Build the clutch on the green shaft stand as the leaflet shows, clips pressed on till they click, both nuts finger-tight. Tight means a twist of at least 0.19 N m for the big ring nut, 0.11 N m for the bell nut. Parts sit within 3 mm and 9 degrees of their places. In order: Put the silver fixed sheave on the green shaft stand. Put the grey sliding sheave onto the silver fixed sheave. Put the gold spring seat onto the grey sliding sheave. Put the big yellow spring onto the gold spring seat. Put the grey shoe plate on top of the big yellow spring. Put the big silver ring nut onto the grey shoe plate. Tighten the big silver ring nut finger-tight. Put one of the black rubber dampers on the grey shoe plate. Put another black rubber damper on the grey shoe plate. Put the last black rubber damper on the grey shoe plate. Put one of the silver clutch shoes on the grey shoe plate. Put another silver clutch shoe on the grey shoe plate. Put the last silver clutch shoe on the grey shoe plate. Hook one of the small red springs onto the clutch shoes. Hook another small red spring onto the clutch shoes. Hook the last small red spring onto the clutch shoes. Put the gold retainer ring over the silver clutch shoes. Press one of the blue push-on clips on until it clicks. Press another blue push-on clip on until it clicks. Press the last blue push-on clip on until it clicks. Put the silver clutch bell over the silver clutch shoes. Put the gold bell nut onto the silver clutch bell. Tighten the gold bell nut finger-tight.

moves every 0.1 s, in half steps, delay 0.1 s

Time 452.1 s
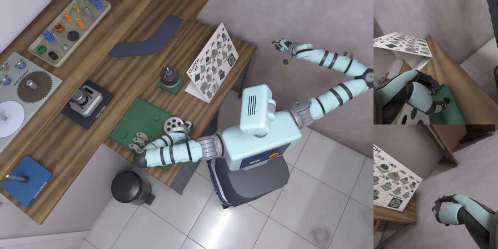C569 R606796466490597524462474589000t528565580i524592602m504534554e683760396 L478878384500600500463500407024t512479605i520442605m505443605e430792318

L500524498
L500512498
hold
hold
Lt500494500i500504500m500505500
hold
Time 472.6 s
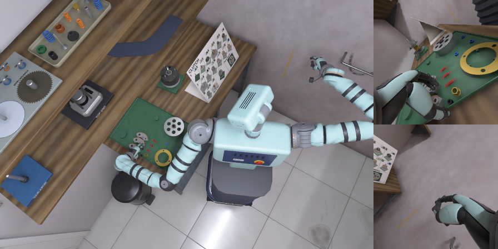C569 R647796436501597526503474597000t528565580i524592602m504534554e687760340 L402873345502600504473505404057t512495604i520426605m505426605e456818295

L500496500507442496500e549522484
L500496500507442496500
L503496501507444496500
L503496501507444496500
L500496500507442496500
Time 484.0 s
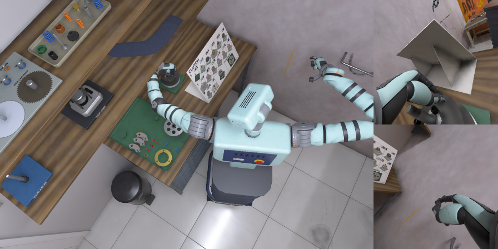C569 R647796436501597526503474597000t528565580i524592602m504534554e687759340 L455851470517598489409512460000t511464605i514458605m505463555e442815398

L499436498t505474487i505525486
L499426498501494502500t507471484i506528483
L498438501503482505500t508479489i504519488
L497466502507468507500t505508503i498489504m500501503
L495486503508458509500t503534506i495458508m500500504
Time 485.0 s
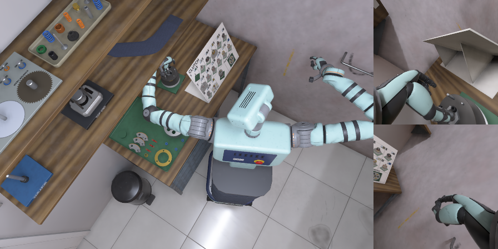C569 R647796436501597526503474597000t528565580i524592602m504534554e687759340 L452835473506600504440507420044t510499605i512422606m505463561e432811384

L495490503508460509500
L495494503506466508500
L498496501504478507500
hold
L501496497500498500500
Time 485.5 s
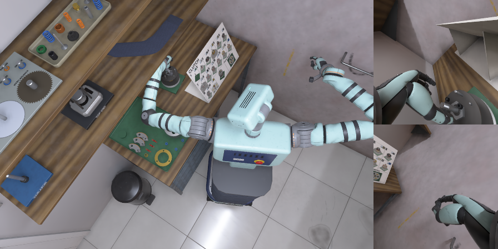C569 R647796436501597526503474597000t528565580i524592602m504534554e687759340 L451834474496599511466509406048t512502604i513419605m505463562e430810379

hold
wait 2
Lt500502500i502498500m500499509
Lt500505500i505494500m499488529
Lt500507499i506493499m499469539
Lt500507499i505495499m500451532
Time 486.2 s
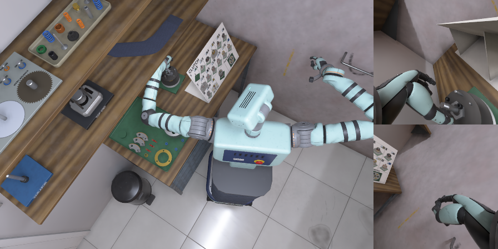C569 R647796436501597526503474597000t528565580i524592602m504534554e687759340 L451834474496599510467508406056t512505604i516414605m504460582e430810379

Lm501462515
Lm501477502
Lm501489499
Li501496499
L500498500t500495501i501503500m500508500
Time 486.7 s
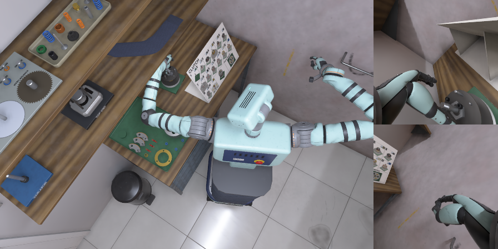C569 R647796436501597526503474597000t528565580i524592602m504534554e687759340 L451834474496599510467508406081t512511603i519415606m505412605e430810379

L500502500t500489501i501509500m500513500
L501504497t500486501i500510500m500512500
L501504497t500487500m500512500
L501504497t500488500i500507499m500512500
L501506497t500487500i500510500m500512500
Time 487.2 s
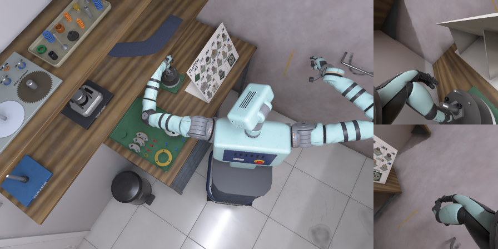C569 R647796436501597526503474597000t528565580i524592602m504534554e687759340 L451835474496599510467508406057t513496604i520425606m505428605e430811379

Lt500487500i500511500m500512500
Lt500489500i500511500m500505500
Lt500495500i500505500m500505500
Lt500498500i500506500m500503500
Lt500501500i500501500m500501500
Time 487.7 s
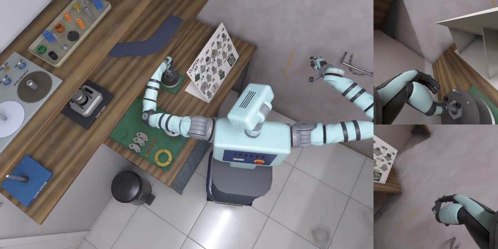C569 R647796436501597526503474597000t528565580i524592602m504534554e687759340 L451836474496599510467508406029t512481604i520438606m505441605e430811379

Lt501493499i500506499m500504499
Lt500499500i500503500m500501500
Lt500495499i500504499m500503499
Lt501488497i499507498m500506498
L501498497t500501500i500499500m500499500
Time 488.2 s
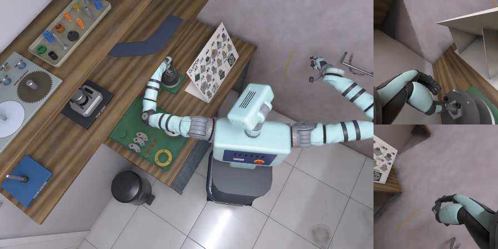C569 R647796436501597526503474597000t528565580i524592602m504534554e687759340 L451836474496599510467508406020t513477604i520444605m505444604e430811379

hold
hold
Lt500503501
L499498496
hold
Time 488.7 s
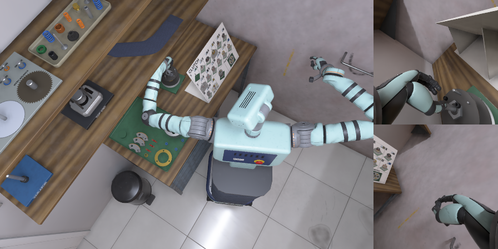C569 R647796436501597526503474597000t528565580i524592602m504534554e687759340 L451836474496599510467508406023t513479604i520443605m505443605e430811378

L501496497
L502498499
L502514499
L501530497
L501536497
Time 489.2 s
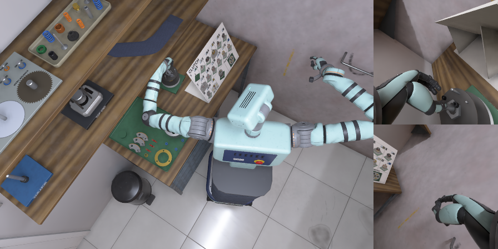C569 R647796436501597526503474597000t528565580i524592602m504534554e687759340 L451839474496599510467508406023t513479605i520443605m505443605e430812378

L501534497
L499532498
L501530497
L501518497
hold
